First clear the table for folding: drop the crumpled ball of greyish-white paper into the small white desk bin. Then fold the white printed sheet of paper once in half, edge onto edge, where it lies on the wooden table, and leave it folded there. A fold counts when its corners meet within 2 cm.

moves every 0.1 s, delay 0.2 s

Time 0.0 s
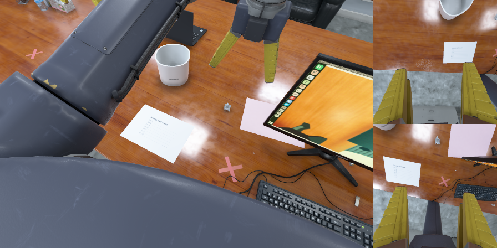C559 R534577334500600500592500462110e616534312 L424566392500600500592500462110e497531353

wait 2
L499500500
L496500499500500501500
L493500499499500503500
L491500498499500504500
L490500498498500504500
L487499497498500505500
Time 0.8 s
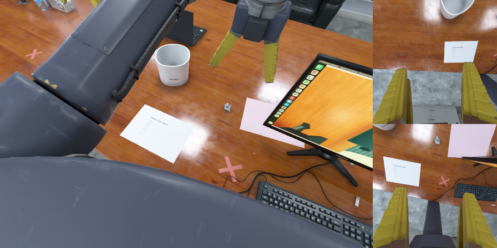C559 R534577334500600500592500462110e616534312 L422566392498600499592502462110e496532354

L485498497498499507500e495514505
L483498497498499508500e494517506
L481498496497500508500e493517506
L479497495497500509500e492517506
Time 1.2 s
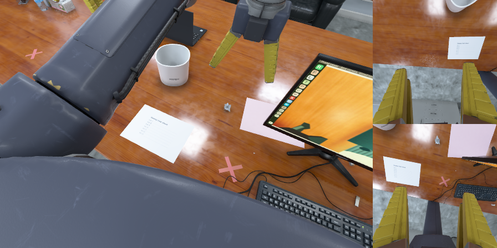C559 R534577334500600500592500462110e616534312 L416565390490599497592508462110e494536355

L478496494496500511500e492519506
L477494494496500512500e492521506
L476493494495500513500e490523506
L475492493494500514500e489525506
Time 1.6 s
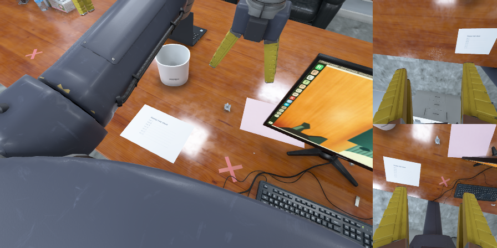C559 R534577334500600500592500462110e616534312 L408564388476597492590519462110e491544358

L476490493493500515500e489526505
L477487492493501515500e487528505
L477485492492501516500e486530504
L479484493491501518500e486532503
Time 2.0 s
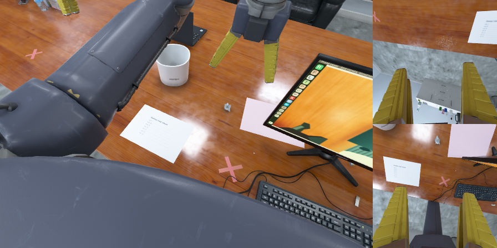C559 R534577334500600500592500462110e616534312 L397559385456588483584534459110e486554360

L481482494491501519500e485534502
L484480494490501520500e484536501
L487478495489501520500e482536500
L491477497487501521500e481538498
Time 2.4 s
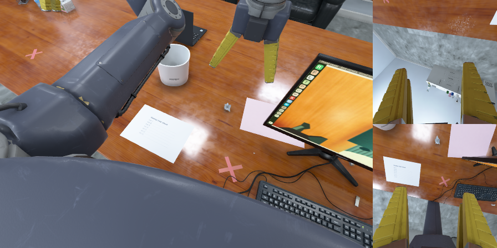C559 R534577334500600500592500462110e616534312 L390553382437574475575547453110e480567361

L495476499486501522500e479539497
L500475501486502523500e478541495
L506475503485502524500e477541493
L512475505485502525500e476541491
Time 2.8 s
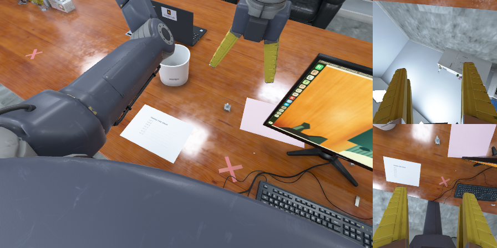C559 R534577334500600500592500462110e616534312 L386543381419547465558557442110e472582360

L518475508485501526500e474539490
L524475510486501527500e472537489
L528475511487501528500e469534489
L533475511489502529500e467530489
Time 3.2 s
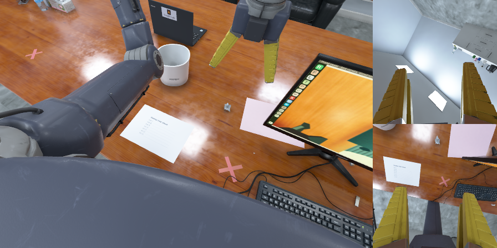C559 R534577334500600500592500462110e616534312 L392532384408508461536560429110e462597356

L538475511491502530500e465525490
L542475511494503531500e462520491
L544477510496504532500e459515492
L544479508499506533500e454511492
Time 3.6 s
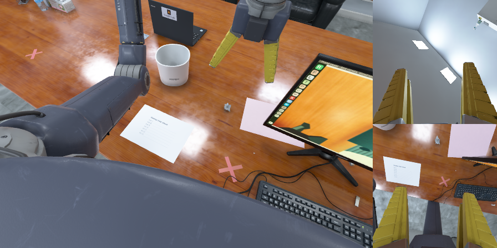C559 R534577334500600500592500462110e616534312 L407522389413465465509558419110e449608352

L542483506501508533500e449507492
L537488504502509532500e445502492
L530493502503511530500e443498491
L523497501503512528500e443494490
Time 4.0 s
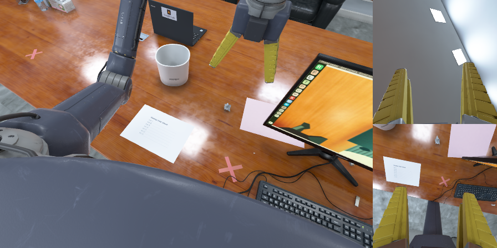C559 R534577334500600500592500462110e616534312 L424515392434430473476554419110e430611349

L517500500502513526500e443490489
L512503499501514524500e443487487
L509505499500515522500e444484486
L508507499498516521500e446481484
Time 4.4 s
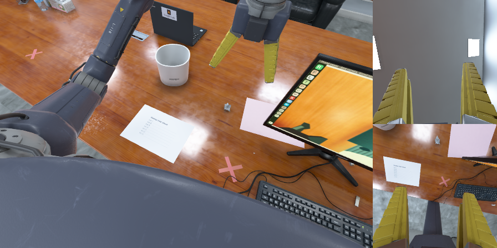C559 R534577334500600500592500462110e616534312 L434515393464409481441538429110e407608344

L510511499496515522500e447479482
L513514499494514524500e449477480
L520516498492512526500e451473480
L534519496490507531500
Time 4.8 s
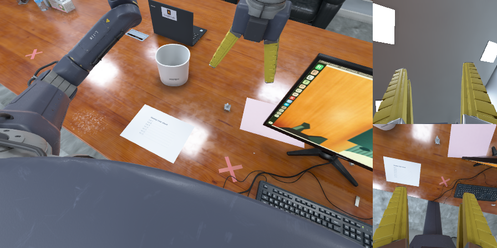C559 R534577334500600500592500462110e616534312 L438518392486401490421517442110e386600337

L549524493491501535500
L558527491494496536500
L561528491498492535500
L558529491502489534500
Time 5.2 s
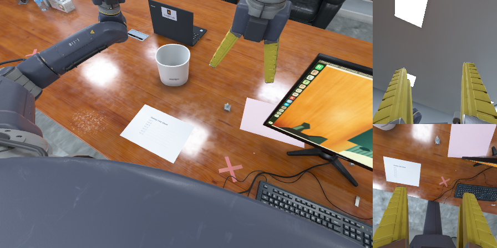C559 R534577334500600500592500462110e616534312 L453527391529404503418474449110e372589330

L554532492505488532500
L549535493506488531500
L544539494507488531500
L537540496508488530500
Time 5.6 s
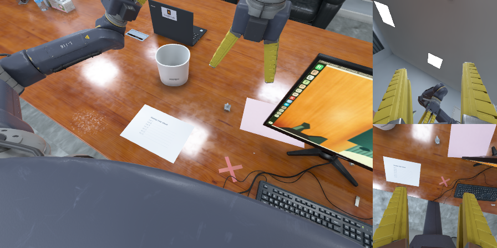C559 R534577334500600500592500462110e616534312 L476539387566426509446444437110e368584329

L532542499508488529500
L527542502508488528500
L523542505508488527500
L519540510506489525500e501487505
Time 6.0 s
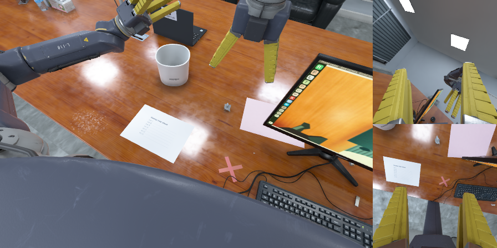C559 R534577334500600500592500462110e616534312 L491557386588456517482436425110e366580329

L518538513504489524500e504487509
L518536516502490523500e508489512
L519535517500491521500e513492515
L520534519498493520500e517492519
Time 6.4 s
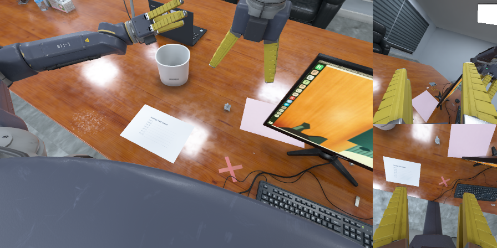C559 R534577334500600500592500462110e616534312 L498573391595486529516441421110e368576332

L522533517496494520500e521491522
L524532515495496520500e524490524
L524530513494496520500e527488525
L525530507493499520500e529486525
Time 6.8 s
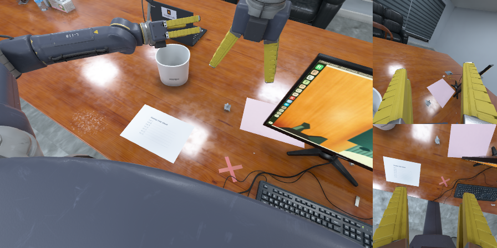C559 R534577334500600500592500462110e616534312 L508589399591516539541447426110e376573340

L523527503493500520500e531484525
L521526499493502521500e531481524
L518523496493503521500e531479522
L515520494494504521500
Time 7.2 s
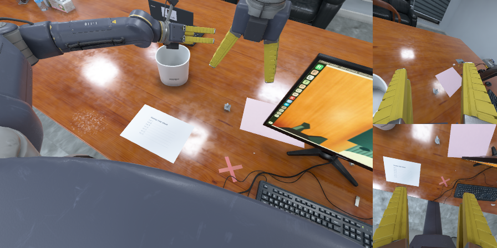C559 R534577334500600500592500462110e616534312 L517599401584541536553452430110e388567350

L511518492495505521500
L508515490495506520500
L504512489496507520500
L502509489496507520500
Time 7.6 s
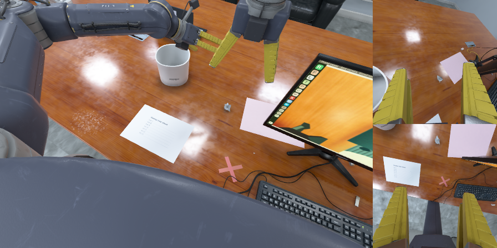C559 R534577334500600500592500462110e616534312 L522607398570566527561463430110e400559358

L500507489496507519500
L497504489497507518500e525473509
L495502489497507517500e524472507
L494499490497507517500
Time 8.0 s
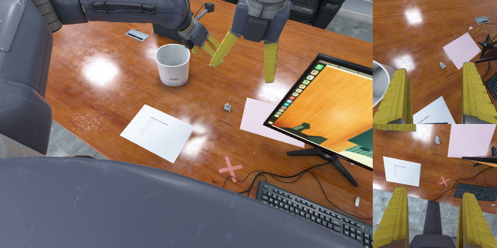C559 R534577334500600500592500462110e616534312 L523611394553583517562476426110e410549362

L493498491497507516500
L493496491498507515500
L492495492498506514500e519477502
L492495493498506513500e518477501
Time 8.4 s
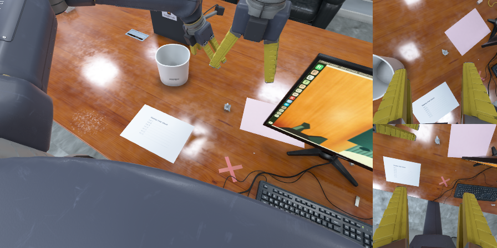C559 R534577334500600500592500462110e616534312 L520611389534593509559486420110e418540364

L492493494498505512500e517479500
L492493494498505511500e515482500
L493493495498505510500e514483499
L493493496498504508500
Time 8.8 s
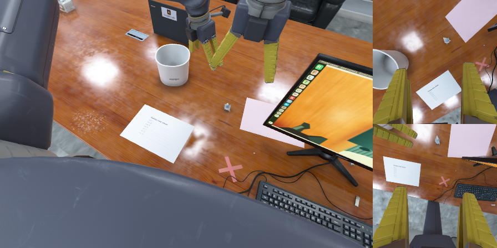C559 R534577334500600500592500462110e616534312 L517608387518598505554494416110e425531364

L494493496498503507500
L494493497499503507500
L495494498499503506500
L496495498499503505500
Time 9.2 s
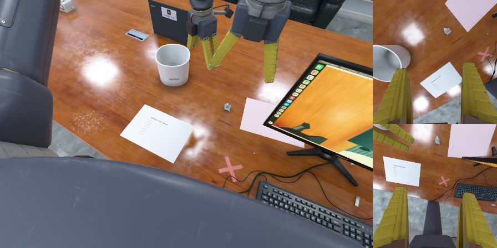C559 R534577334500600500592500462110e616534312 L514605385508600501550497413110e428526364

L497497498499502504500
L498497498499501503500
hold
L499499500500500501500
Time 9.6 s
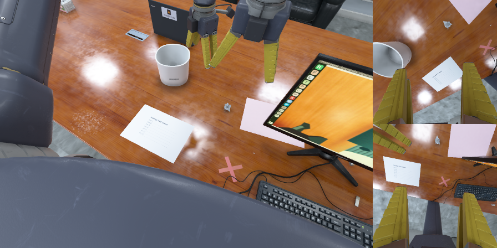C559 R534577334500600500592500462110e616534312 L512604384501600500546500411110e431524363

hold
hold
hold
L506508499
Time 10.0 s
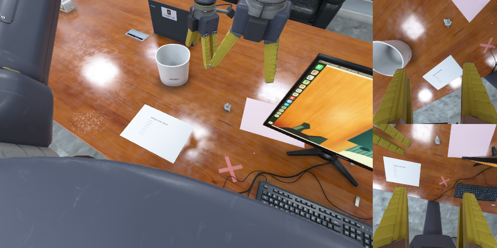C559 R534577334500600500592500462110e616534312 L512603384500600500546500411110e431523363

L512517498500500500493
L521530497
L527538497500500500488
L532545496
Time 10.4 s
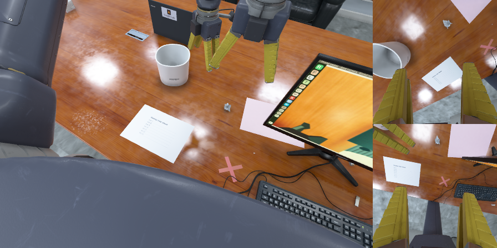C559 R534577334500600500592500462110e616534312 L517609383500600500547500411110e436527365

L534547496501500499482e537529505
L535549495
L535549496501500499493
L535549496
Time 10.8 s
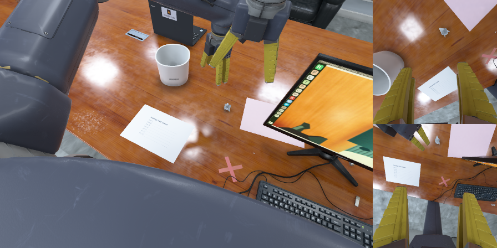C559 R534577334500600500592500462110e616534312 L530628382500600500546500411092e451539367

L534548496500500499495
L533546495
L530542496
L524533497
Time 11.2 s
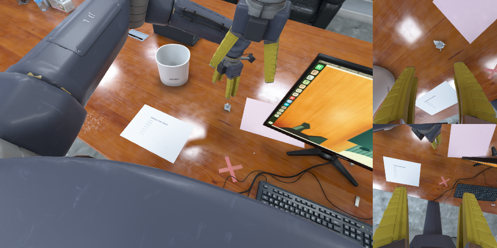C559 R534577334500600500592500462110e616534312 L544648380500600499546499411083e466555366

L516523498
L508511499
L503503500501500500497
hold
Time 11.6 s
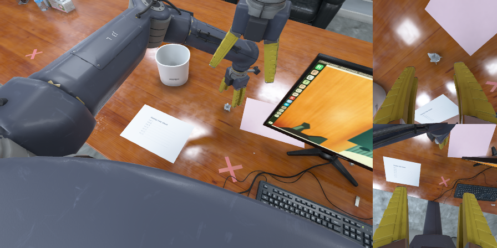C559 R534577334500600500592500462110e616534312 L551658379500600499546499411083e474563363

L500500500
hold
hold
hold
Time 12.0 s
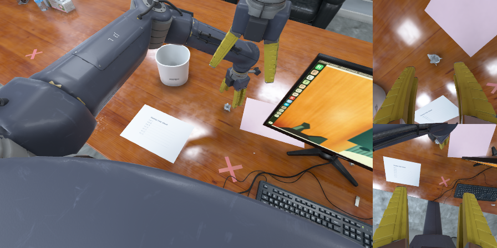C559 R534577334500600500592500462110e616534312 L551658379500600500546500411080e475563363

hold
L500510500
L501520500
L501528499
L501528500
L500528500
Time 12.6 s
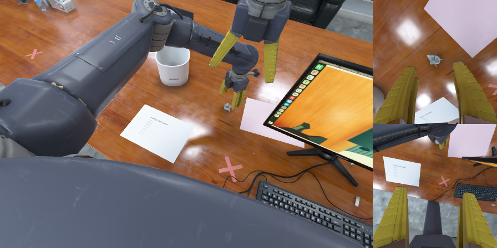C559 R534577334500600500592500462110e616534312 L552663379500600500546500411080e476568362

L500525500
L500521500e505512496
L500518500
L500511501
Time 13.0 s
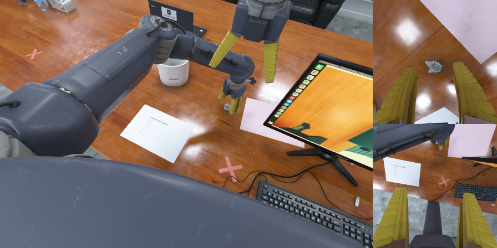C559 R534577334500600500592500462110e616534312 L552674379500600499546500411080e478576360

hold
hold
L500500499500500500460
L500500500500500500460
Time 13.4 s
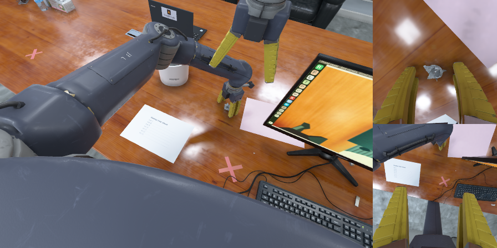C559 R534577334500600500592500462110e616534312 L552678379500600500546500411080e479578359

L500500500500500500460
hold
L500500500500500500460
L500500500500500500460
L500500500500500500460
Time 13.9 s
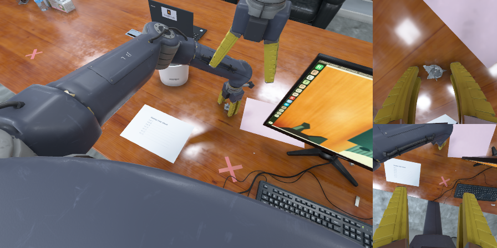C559 R534577334500600500592500462110e616534312 L552678379500600500546500411057e479578359

L500500500500500500469
hold
hold
hold
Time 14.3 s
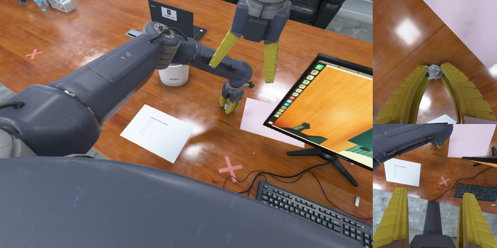C559 R534577334500600500592500462110e616534312 L552678379500600500546500411016e479578359

hold
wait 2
L500490500
L500479500
L500464501
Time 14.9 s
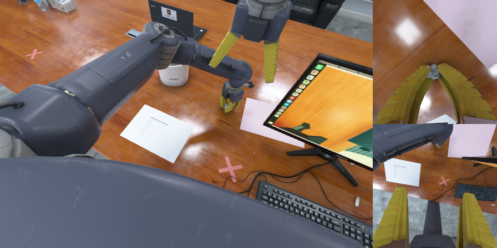C559 R534577334500600500592500462110e616534312 L552677379500600500546500411014e478577359

L500454500
L501447500
L500444500e493458507
L498444502e492458506
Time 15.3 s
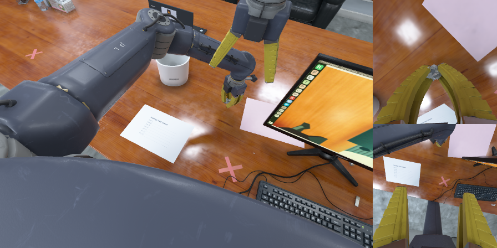C559 R534577334500600500592500462110e616534312 L552663379500600500546500411014e475565363

L494445505e489460505
L485450513
L474457522
L463471531
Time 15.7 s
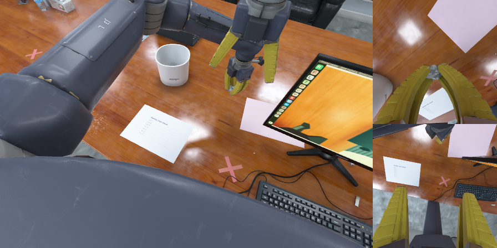C559 R534577334500600500592500462110e616534312 L549638381500600501546501411014e469548365

L455484538
L451494541
L450498542
L450500542
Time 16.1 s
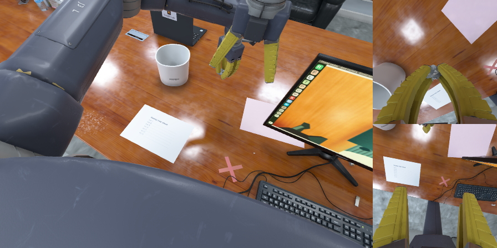C559 R534577334500600500592500462110e616534312 L532629396500600500546500411014e454545367

L450501542e469504501
L450501542
L450500542
L450500542
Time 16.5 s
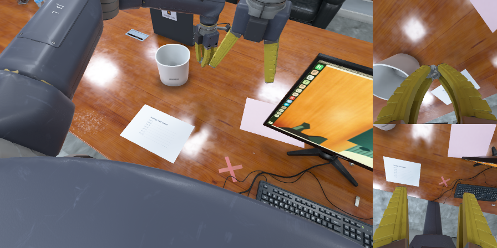C559 R534577334500600500592500462110e616534312 L514629410500600499546499411014e441547368

L450501541
L452502539
L456505536
L467514528
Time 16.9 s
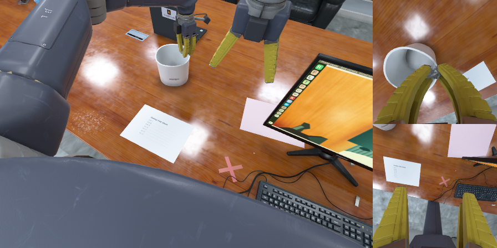C559 R534577334500600500592500462110e616534312 L491630429500600499546499411014e434552367

L479523518e505515500
L491526510
L497522504
L499514501
